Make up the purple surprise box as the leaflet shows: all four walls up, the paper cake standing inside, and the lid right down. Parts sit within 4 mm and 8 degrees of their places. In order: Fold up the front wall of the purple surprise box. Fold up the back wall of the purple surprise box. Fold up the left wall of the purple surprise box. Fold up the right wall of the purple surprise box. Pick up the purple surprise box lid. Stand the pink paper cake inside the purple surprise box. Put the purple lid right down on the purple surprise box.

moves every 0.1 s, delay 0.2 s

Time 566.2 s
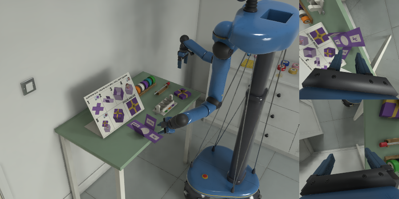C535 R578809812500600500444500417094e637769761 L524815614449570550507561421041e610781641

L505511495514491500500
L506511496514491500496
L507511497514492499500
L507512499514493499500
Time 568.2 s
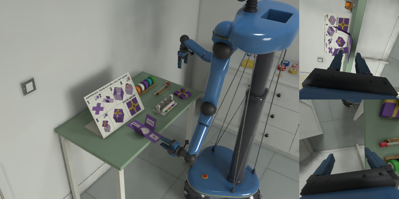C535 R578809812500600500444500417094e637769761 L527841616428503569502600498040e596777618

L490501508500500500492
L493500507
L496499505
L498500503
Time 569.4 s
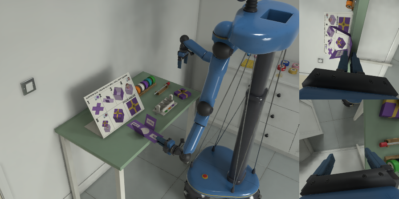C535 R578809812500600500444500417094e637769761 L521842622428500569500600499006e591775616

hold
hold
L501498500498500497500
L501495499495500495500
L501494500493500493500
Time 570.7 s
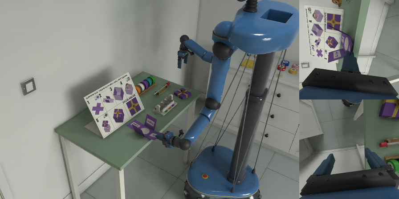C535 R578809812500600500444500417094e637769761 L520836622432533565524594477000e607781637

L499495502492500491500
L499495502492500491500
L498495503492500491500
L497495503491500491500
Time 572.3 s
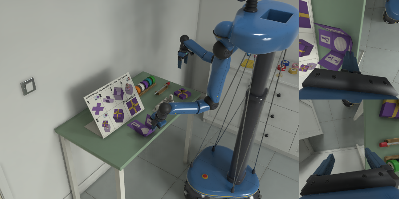C535 R578809812500600500444500417094e637769761 L513826629473593527566538435000e605781639

L495500504490501490500
L495500504491502491500
L495500503492502492500
L496501502493502494500
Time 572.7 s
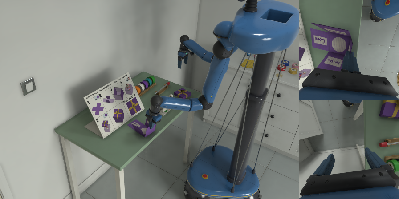C535 R578809812500600500444500417094e637769761 L511825631489599512569516430000e596780638

L497501502495502496500
L498501501497503498500
L498501499499504499500
L498501498499506499500
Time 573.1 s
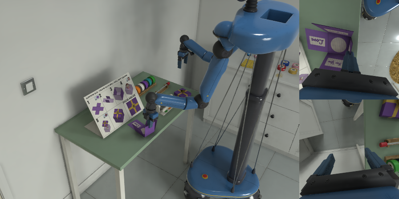C535 R578809812500600500444500417094e637769761 L509825632498600503568503427000e589778639

L497501497499507499500
L496501498499509500500
L496501498499510500500
L496501498499511499500
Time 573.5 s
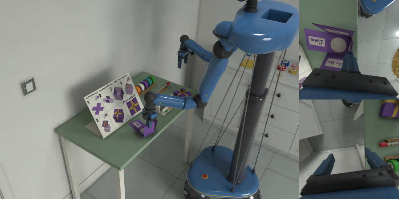C535 R578809812500600500444500417094e637769761 L508825631500600502561501421000e587778639

L495501497499513500500
L495501497499514500500
L495501497499515500500
L494501497499516500500
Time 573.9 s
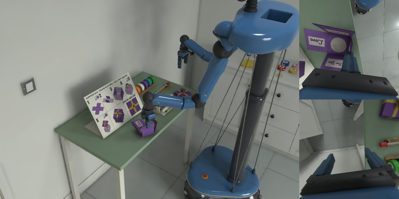C535 R578809812500600500444500417094e637769761 L506825630500600500545500411000e585777639

L493501498499517500500
L493501498499518500500
L493501498500518500500
L493501498500518500500
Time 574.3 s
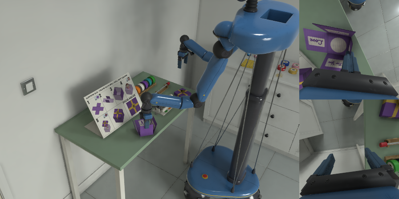C535 R578809812500600500444500417094e637769761 L503825629501600499522499403000e582776638

L493501499499519501500
L493501500499519501500
L493500500500519500500
L493500501500519500500
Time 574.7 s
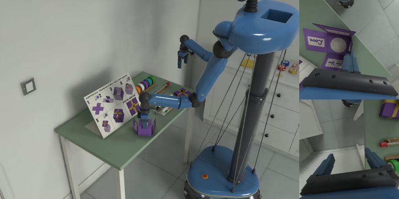C535 R578809812500600500444500417094e637769761 L501825629500600498494498400000e580775638

L493500502499518501500
L493500503499517501500
L494500503500517500500
L495500503500517500500
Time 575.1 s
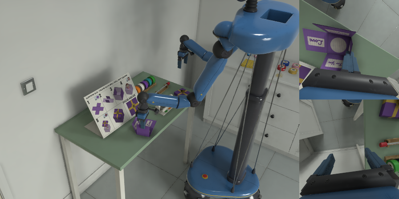C535 R578809812500600500444500417094e637769761 L498825629500600497467497406000e577775638

L495500503499516501500
L495500503499515501500
L495500503500515501500
L495499504500515501500
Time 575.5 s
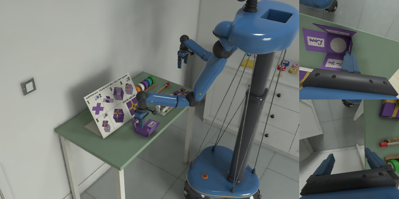C535 R578809812500600500444500417094e637769761 L495825630499600497444496417000e576774639

L495499504500515500500
L496499504499516500500
L497500505499516501500
L498500505500516501500
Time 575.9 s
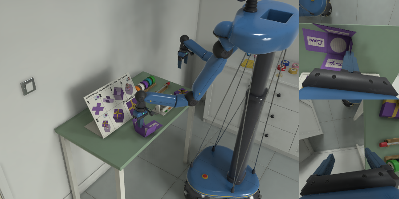C535 R578809812500600500444500417094e637769761 L493824632498600497426496432000e574773639

L498500505500516500500
L497500505500516500500
L497500504500516501500
L497500505500516501500
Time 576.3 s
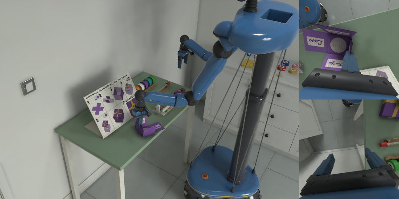C535 R578809812500600500444500417094e637769761 L492825634496600497412495453000e574773640

L498501506500516500500
L499501506500516500500
L500500506500516501500
L500500506500515501500
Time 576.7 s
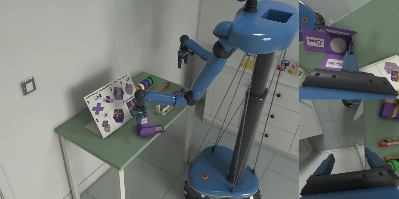C535 R578809812500600500444500417094e637769761 L491825637495600498403495476000e573773640

L500500505500515501500
L500500503500511500500
L500500502500505500500
hold
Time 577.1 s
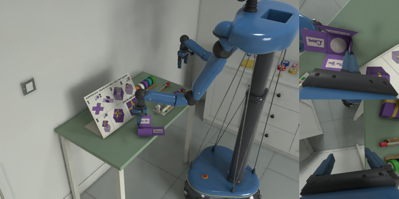C535 R578809812500600500444500417094e637769761 L491825639494600499400494499000e574773641

hold
hold
L501500502500506500500
L501500504500512501500
L501500505501513501500
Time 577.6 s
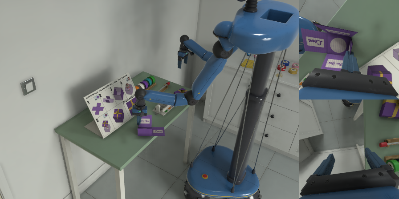C535 R578809812500600500444500417094e637769761 L490825639494600499400494501000e574773641

L501500505501513501500
L501500504500513501500
L501500504500512501500
L500500504500511501500
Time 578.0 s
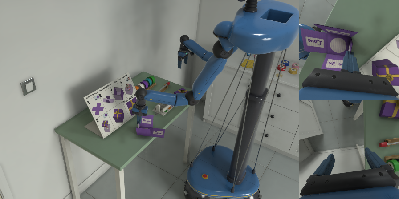C535 R578809812500600500444500417094e637769761 L491825641492600501402492520000e575774641

L500500504501510501500
L502501503501509501500
L503501503501509501500
L503501503501508502500
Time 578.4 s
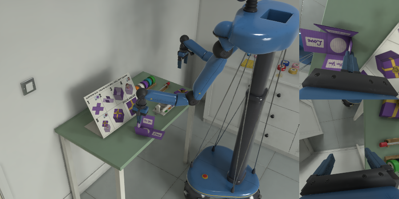C535 R578809812500600500444500417094e637769761 L491825643491600503407491536000e576774642

L503501502502508503500
L504501500503508505500
L505502499505507508500
L507502498507506511500
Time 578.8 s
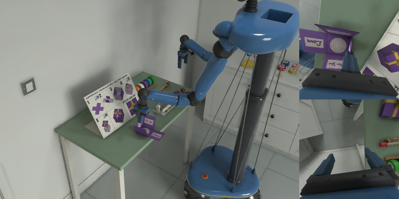C535 R578809812500600500444500417094e637769761 L492825644489599506413487548000e579775641

L508503498508505511500
L507503498508504511500
L505503497507502510500
L505504496507500510500
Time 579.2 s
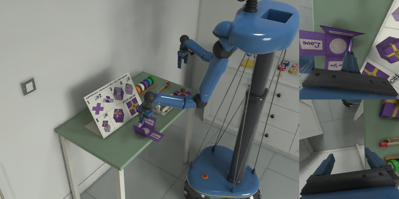C535 R578809812500600500444500417094e637769761 L495825644475595516421470554000e589778640

L505504496507500510500
L505504496506500509500
L504504496506500508500
L504504496507500509500
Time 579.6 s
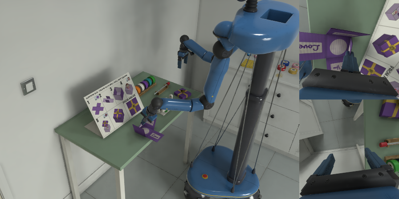C535 R578809812500600500444500417094e637769761 L497827642461588527429452551000e599780640

L505504497506500509500
L505505497506499509500
L504505497506500509500
L504506497506500509500
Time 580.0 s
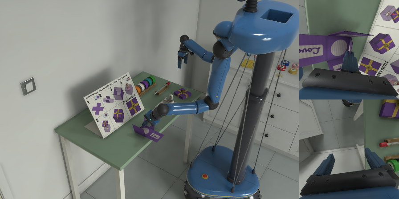C535 R578809812500600500444500417094e637769761 L499828641449578535436438546000e606781640

L504505497506500508500
L503503498504500505500
hold
hold
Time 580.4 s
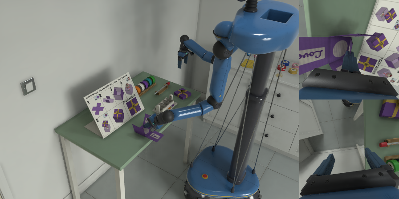C535 R578809812500600500444500417094e637769761 L501830640439566543446425539000e611781642

hold
L501502500502499502500
L502504499504499506500
L503506498505498507500
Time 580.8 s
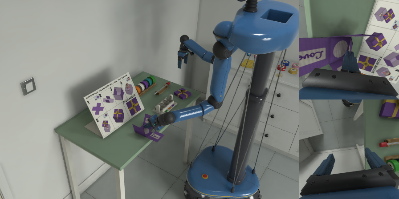C535 R578809812500600500444500417094e637769761 L501831640437565543447424538000e612781642

L504506498505497507500
L503505499503497505500
L502503499502497503500
L501502499
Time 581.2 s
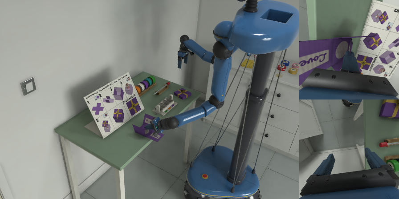C535 R578809812500600500444500417094e637769761 L502833639429554546455416530000e614781643

L500502500500500500500
hold
L500501500
hold
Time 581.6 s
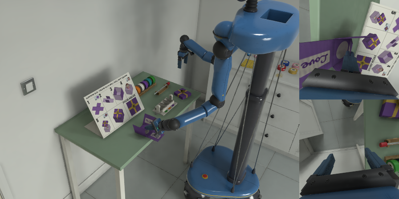C535 R578809812500600500444500417094e637769761 L503833639427551545457414528000e615781644

L499499501498501497500
L499496502496502494500
L498495503495502492500
L497495502494502491500
L497495502494502490500
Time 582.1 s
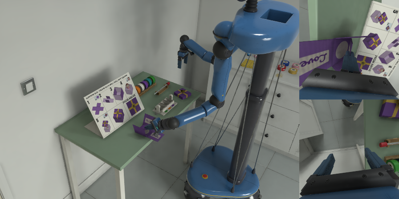C535 R578809812500600500444500417094e637769761 L502832639430555545454417531000e615781643

L496495503493503489500
L496495503492503489500
L495495503492503489500
L495495504492503488500
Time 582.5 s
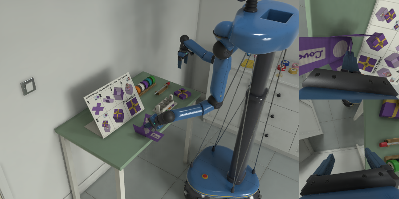C535 R578809812500600500444500417094e637769761 L501830640441569541444428540000e611781642

L494495504491503488500
L493496504491503488500
L493496505491503487500
L493497505490502487500
